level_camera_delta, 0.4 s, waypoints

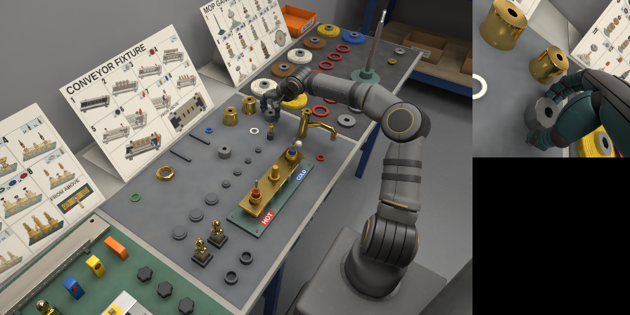R 109 757 932, 0 100 0, -53 0 85, 51, tips 12 8 105, 20 71 106, 5 71 105. Base. Camera 779, 0 72 69, 100 1 0

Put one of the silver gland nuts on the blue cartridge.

R500500500500500500469t500513500i500487500m500486500 B500500500
